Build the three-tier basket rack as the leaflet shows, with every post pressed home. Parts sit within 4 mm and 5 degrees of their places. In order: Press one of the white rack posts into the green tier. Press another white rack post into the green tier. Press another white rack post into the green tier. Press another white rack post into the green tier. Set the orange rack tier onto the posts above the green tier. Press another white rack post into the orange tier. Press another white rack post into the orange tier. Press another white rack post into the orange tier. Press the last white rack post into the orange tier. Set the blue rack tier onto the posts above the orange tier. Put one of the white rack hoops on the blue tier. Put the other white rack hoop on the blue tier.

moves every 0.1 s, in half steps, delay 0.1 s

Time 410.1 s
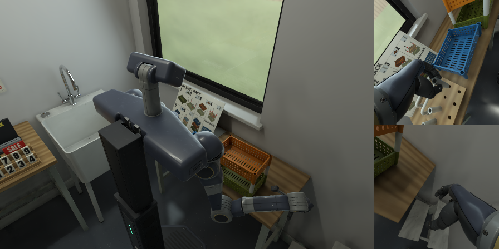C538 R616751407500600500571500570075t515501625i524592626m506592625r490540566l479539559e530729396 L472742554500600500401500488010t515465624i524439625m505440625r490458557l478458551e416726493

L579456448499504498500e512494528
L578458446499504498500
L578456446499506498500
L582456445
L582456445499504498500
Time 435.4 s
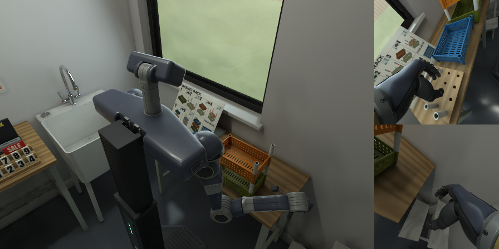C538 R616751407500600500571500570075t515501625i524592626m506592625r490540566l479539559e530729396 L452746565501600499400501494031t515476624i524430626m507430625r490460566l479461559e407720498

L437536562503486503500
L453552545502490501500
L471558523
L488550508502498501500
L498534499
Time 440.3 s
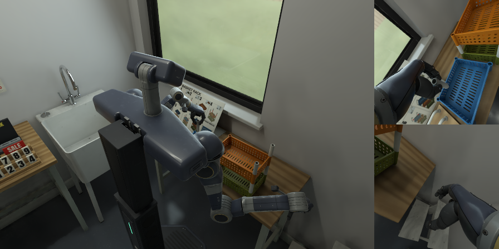C538 R616751407500600500571500570075t515501625i524592626m506592625r490540566l479539559e530729396 L511721539501600501402502483010t515465623i523441624m505438625r490457556l478458551e426717516

L583462449499500496500e565466546
L584462451e570460540
L584460451
L581458449501500498500
L575464451
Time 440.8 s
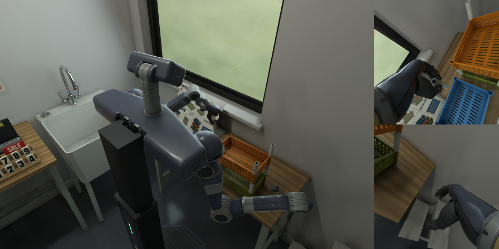C538 R616751407500600500571500570075t515501625i524592626m506592625r490540566l479539559e530729396 L535711525502600500402502483010t515465623i523441624m505438625r490457556l478458551e446706528

L569472457
L555478467t500482493i499508497m500510495
L540486474
L524494483
L510498491
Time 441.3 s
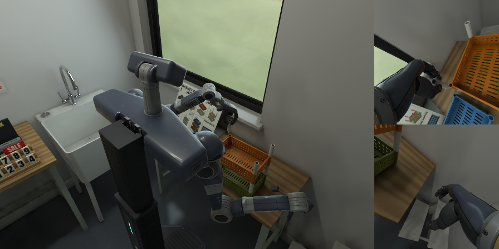C538 R616751407500600500571500570075t515501625i524592626m506592625r490540566l479539559e530729396 L552704515503600501402503483010t515465623i523441624m505438625r490457556l478458551e465698530

L501500498499498498500t501481492m500511495
hold
hold
hold
Lt501479492i498509497m500512495
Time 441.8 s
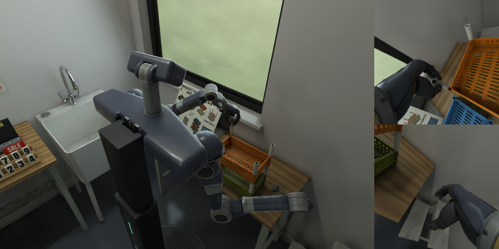C538 R616751407500600500571500570075t515501625i524592626m506592625r490540566l479539559e530729396 L555704513504600500402504482010t514465623i524441624m506438624r490457556l478458551e466697529

hold
L494498502
hold
Lt502480493
Lt502481493i499508497
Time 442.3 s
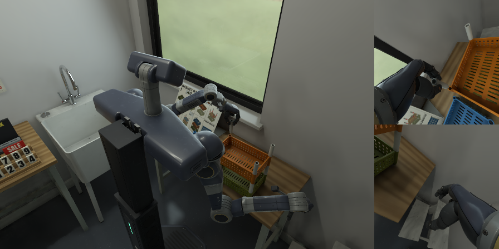C538 R616751407500600500571500570075t515501625i524592626m506592625r490540566l479539559e530729396 L555704514504600500402504482010t514465623i523441624m506438625r490457556l478458551e466697529

hold
L498500499t502482493i499507497m500511495
L498504499t502483494i498506498
L495508497502500501500
L495510497
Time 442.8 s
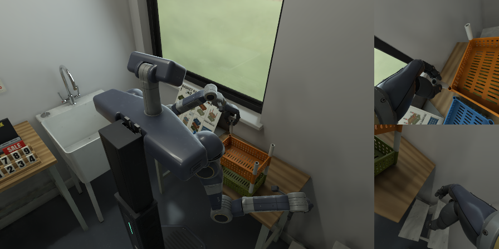C538 R616751407500600500571500570075t515501625i524592626m506592625r490540566l479539559e530729396 L555704513504600500402504482010t514465623i524441624m507438625r490457556l478458551e466698529

L495510497e495500504
L495510497
L496510499
L498510499
L498510499
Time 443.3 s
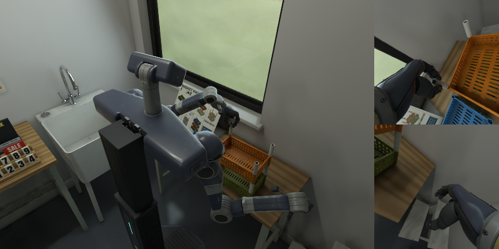C538 R616751407500600500571500570075t515501625i524592626m506592625r490540566l479539559e530729396 L554707513503600502402503482010t515465623i523441625m507438625r490457556l478458551e464699529

L498510499
L498510499
L498510499
L498510499
L498510499
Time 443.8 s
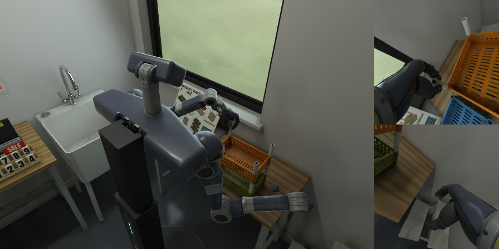C538 R616751407500600500571500570075t515501625i524592626m506592625r490540566l479539559e530729396 L554710513503600502402503482010t515465623i523441625m507438624r490457556l478458551e463701528

L498510499
L498514499t502482493
L498498501500500500500
L498498499t503481493i499507498
hold
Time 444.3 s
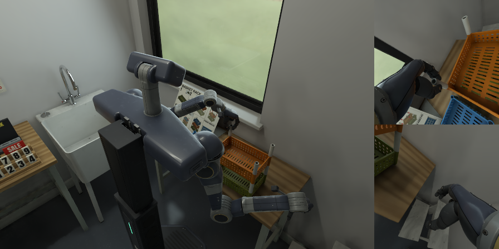C538 R616751407500600500571500570075t515501625i524592626m506592625r490540566l479539559e530729396 L554711513504600502402504482010t514465623i523441624m507438624r490457556l478458551e463701528

hold
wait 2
Lt502483494m499511495
L497500497501502502500t501492498i500503499m499505498
Lt500501500i500499500m500499500
Lt500502500i500498500m501498500
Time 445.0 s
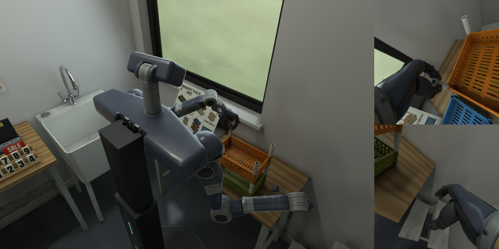C538 R616751407500600500571500570075t515501625i524592626m506592625r490540566l479539559e530729396 L554711513502600502402503482011t515465624i524441625m506437625r490457556l478458551e463701528

Lt500503500i500497500m501497500
Lt500504500i500496500m500496500
Lt500508500i500492500m500493500r500502502l500501501
Lr500502506l501502505
Lt501506501m500498501r500500505l500502504
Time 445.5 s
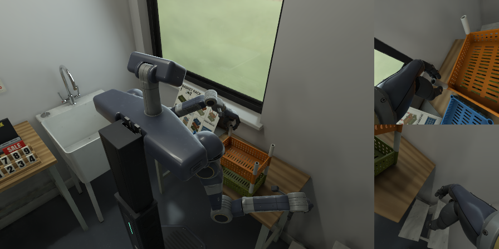C538 R616751407500600500571500570075t515501625i524592626m506592625r490540566l479539559e530729396 L554712513502600502402503482024t514472624i523434625m507431625r490458557l478458551e463701528

Li500498501r500501504l501502506
Lr500500502l500501504
L498490501r500500502l501501504
L496476501r500500502l500500502
L495460504r500500502
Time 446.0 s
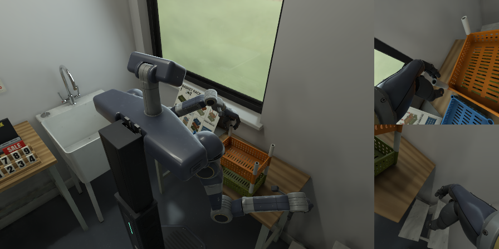C538 R616751407500600500571500570075t515501625i524592626m506592625r490540566l479539559e530729396 L554711513502600502402503482031t515476625i524431626m507430626r490459562l479461558e463701528

L490446507r500500502l500500501
L465460525500498500500r500500502
L434492546500494500500
L414520556498492501500e420534504
L411534559498492501500e411542495
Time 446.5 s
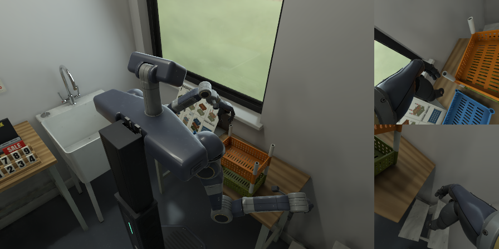C538 R616751406500600500571500570075t515501625i524592626m506592625r490540566l479539559e530729396 L545703520503600502402503479031t515476625i523431626m507430626r490459565l479461560e460699531

L415538558500492500500e416544483
L419538557500490500500e421542473
L420538554501486502500e427540465
L421540552501484502500e434538459
L419540552500482500500e439538453
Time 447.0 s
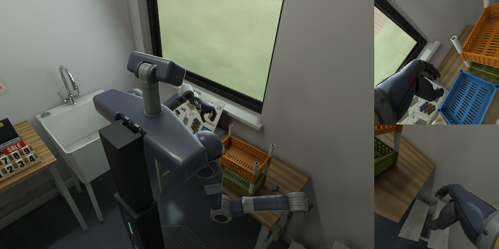C538 R616751407500600500571500570075t515501625i524592626m506592625r490540566l479539559e530729396 L522714536502600502405503469031t515476625i523431626m507430626r490459565l479461560e437711525

L418540555500480500500
L417542553499480502500
L417544553499478502500
L418544555501474502500
L419542557501470502500
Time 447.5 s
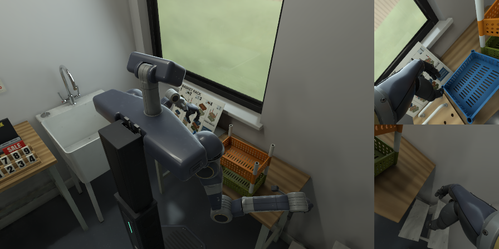C538 R616751407500600500571500570075t515501625i524592626m506592625r490540566l479539559e530729396 L499726551502600501413502451031t515476625i523431626m507430626r490459565l479461560e423721509

L419542557500468500500e484516451
L419544557500468500500
L421542556499468502500
L424538555499466502500
L426536553501466502500
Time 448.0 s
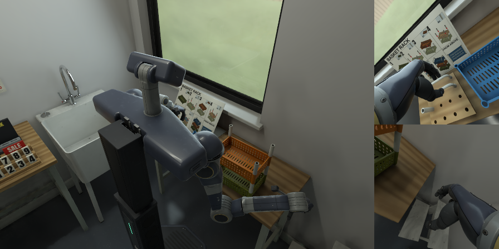C538 R616751407500600500571500570075t515501625i524592626m506592625r490540566l479539559e530729396 L477738567501600500432501427031t515476625i523431626m507430626r490459566l479461560e419726495

L428534548500466500500
L432534545500464500500
L434534544501464502500e496500493
L436536544501464502500e494498500
L434536546500464500500
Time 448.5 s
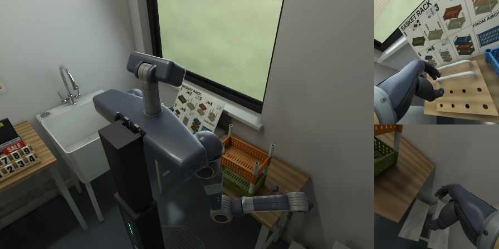C538 R616751407500600500571500570075t515501625i524592626m506592625r490540566l479539559e530729396 L458748580500600500460500408031t515476625i523431626m507430626r490459566l479461560e420727491

L442544538500470500500
L455556525501480502500
L475556514501488502500
L491546505
L498528499
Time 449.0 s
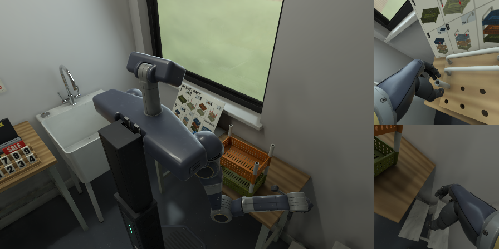C538 R616751407500600500571500570075t515501625i524592626m506592625r490540566l479539559e530729396 L447761588500600499480499402031t515476625i523431626m507430626r490459566l479461560e420727491

L499512496
hold
L499500498
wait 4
L501498498
hold
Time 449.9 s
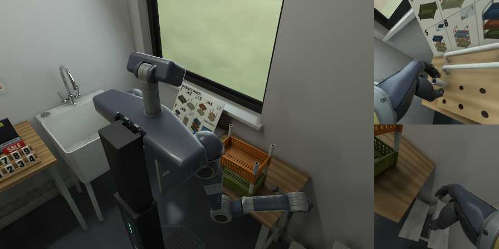C538 R616751407500600500571500570075t515501625i524592626m506592625r490540566l479539559e530729396 L447764588500600500480500402031t515476625i523431626m507430626r490459566l479461560e421728489

hold
Lt500498500i500503500m500503500
Lt500489500i500506500m500506500
Li500507500
Lt500495500i500507500m500506500
Lt500497500i500506500m500506500
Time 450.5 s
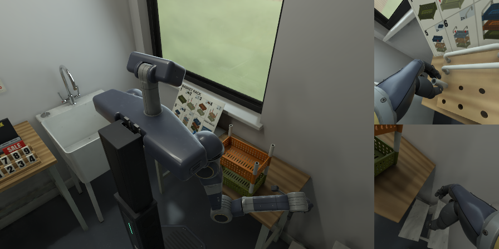C538 R616751407500600500571500570075t515501625i524592626m506592625r490540566l479539559e530729396 L447764588500600500480500402016t515467625i524437626m507435626r490459566l479461560e421728489

Lt500494498i500504499m499505498l500500499
Lt501484494i499506497m499506496r500500497l500500498
L499494498t502481493i499506497m499506496l501500497
L499484498t501485495r500500497
L499472498t501488496m500508497r500500497l501499497
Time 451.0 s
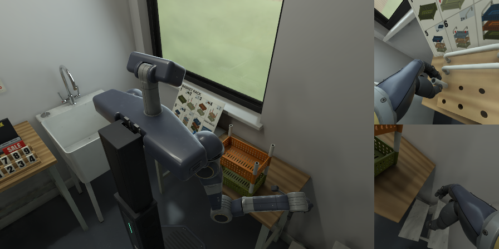C538 R616751407500600500571500570075t515501625i524592626m506592625r490540566l479539559e530729396 L447764588500600500480500402011t516464623i524440625m506437625r490459563l479461557e421728489

L499462498t501487496i499507498
L504458493r500500497l500500498
L511458482r500500497l500500498
L524462462500502500500t500487496i499506498l500500498e504504484
L540466443500506500500e514510469
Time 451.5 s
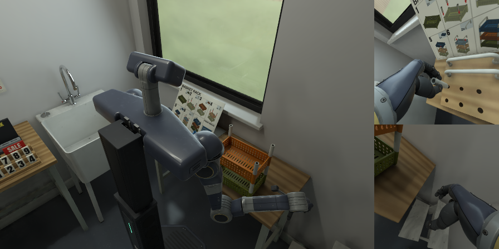C538 R616751407500600500571500570075t515501625i524592626m506592625r490540566l479539559e530729396 L448754586500600500480500402011t516465624i524441625m506437625r490459560l479461554e421728490

L551466431502506499500t500488496r500499498l500499498e526514461
L557464425500506500500t501486495i498506498
L559462423500506500500t501485495i498507498m500509497
L559460425500506500500t501484495r499499499l500499499
L559460423499506498500
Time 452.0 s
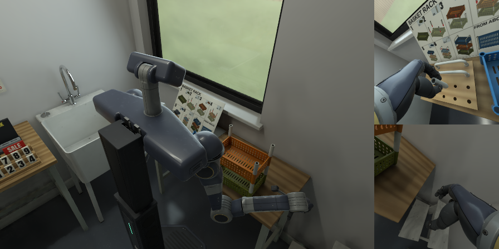C538 R616751407500600500571500570075t515501625i524592626m506592625r490540566l479539559e530729396 L462744568500600501475501403011t515465624i524441625m506437625r490459557l479459552e428731480

L556462419499506498500t501485495r500499499l500499499
L556464421500508500500t501487496i499506498m499508497r500499499
L556464426500508500500t501488496
L556464428500506500500t501489496i499505498
L556464426500506500500m500507497
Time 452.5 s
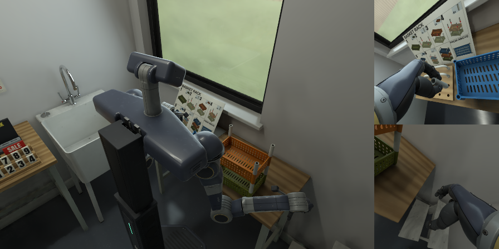C538 R616751407500600500571500570075t515501625i524592626m506592625r490540566l479539559e530729396 L480733545501600502469502405011t515465624i524441625m506437625r490457556l478458551e433732473

L556462426500506500500e481492570
L553460424498506501500
L542466438498506501500t501486496i499506498m500508497
L531478456499504498500t501486495
L525484466499504498500
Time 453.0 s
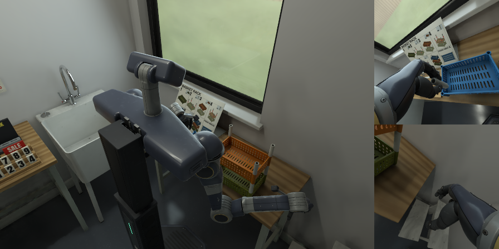C538 R616751407500600500571500570075t515501625i524592626m506592625r490540566l479539559e530729396 L495723526501600503464503407011t515465624i524441625m506438625r490457556l478458551e431729491

L524484466t501487496
L524484468t500491498i499503499m500506498e543502498
L521486473499502498500t500490497i499504499e553514453
L514492477498504501500t500491497i499503499e545514439
L511492480e537510448
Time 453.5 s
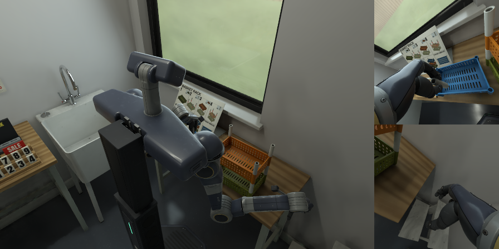C538 R616751407500600500571500570075t515501625i524592626m506592625r490540566l479539559e530729396 L501719518502600503462503407011t515466624i523441625m507437626r490457556l478458551e441729493

L509492481t500492498e532506453
L510492483502502499500e530504458
L511492480t500491497e526502461
L511492480e525498464
L511490480e525498466
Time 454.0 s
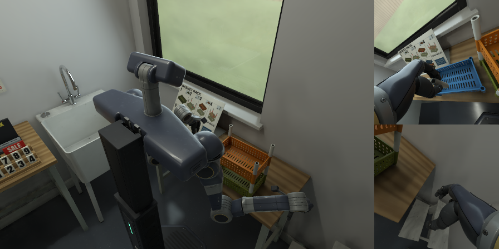C538 R616751407500600500571500570075t515501625i524592626m506592625r490540566l479539559e530729396 L505717513501600503460503408011t515466624i523441625m507437626r490457556l478458551e450730480

L516488477500502500500e533496461
L525484466500504500500e541490453
L531480458500504500500t500490497e543486448
L533478455500504500500e543484448
L542470444500504500500e551476437
